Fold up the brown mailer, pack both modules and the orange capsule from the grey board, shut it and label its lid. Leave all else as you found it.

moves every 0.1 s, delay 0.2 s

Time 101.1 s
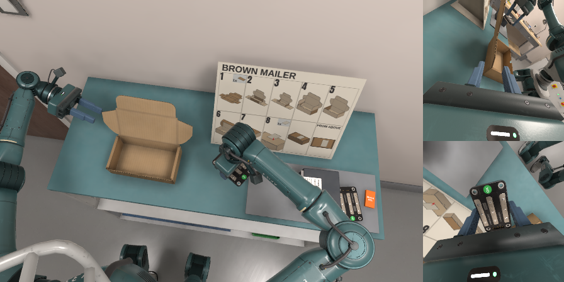C567 R508700313501600500438500422065e561644265 L409702353588534467484456411040e363680296

R431499513500483501500e450497537
R431500513500484501500e446500534
R431500513501485501500e445500528
R431500513501485500500
R434501512501486500500
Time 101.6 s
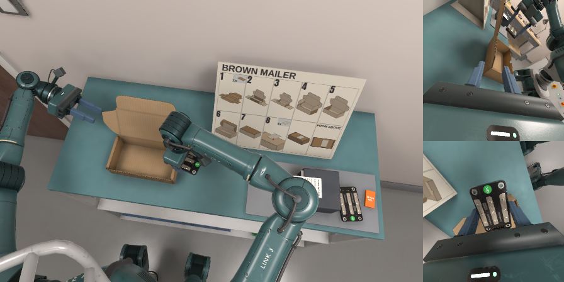C567 R472701319501600499464499407065e534643283 L409702353588534467484456411040e363680296

R449511510500489501500
R469520507501493501500
R484520505501496500500
R491513503
R496506501500499500500
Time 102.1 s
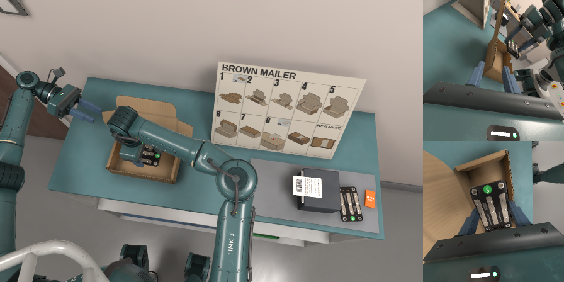C567 R446706323500600500483500402065e512647289 L409702353588534467484456411040e363680296

hold
hold
hold
hold
R500515502
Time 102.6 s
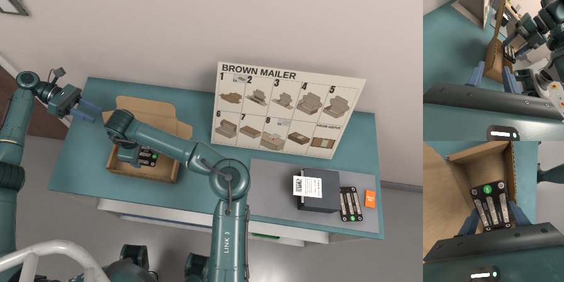C567 R444709324501600500484500401065e511648289 L409702353588534467484456411040e363680296

R500530503
R500538504
R500535504
R500529502
R500521501
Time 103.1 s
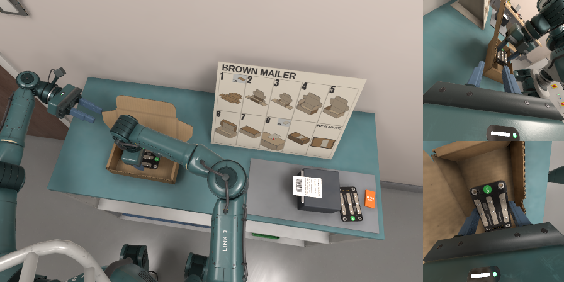C567 R444722325501600499484499401065e510656290 L409702353588534467484456411040e363680296

R500513500
R500508500501500501514
R501503500500500500509
R501501500500500500500
hold
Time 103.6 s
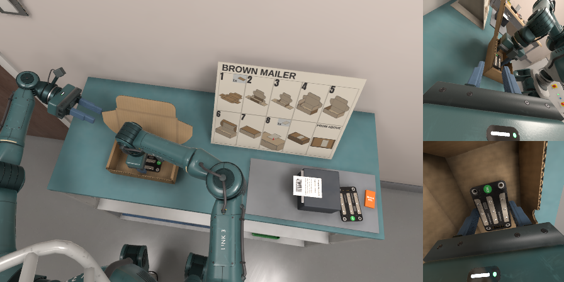C567 R444729325500600500484500401074e510659290 L409702353588534467484456411040e363680296

hold
hold
R500472499
R502444499
R511434497500502500500
R524443493500505500500
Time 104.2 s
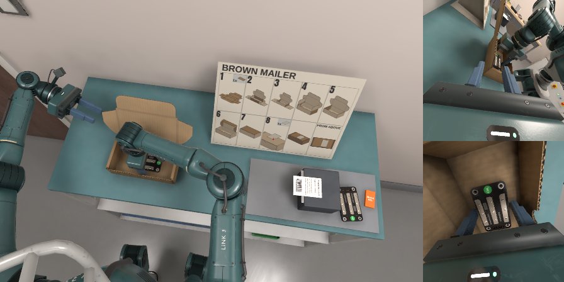C567 R444722325500600500484500401074e511654290 L409702353588534467484456411040e363680296

R539451490500508500500
R550457487499510500500e547474483
R557472485499512500500
R562486483499515500500
R566496482499517500500
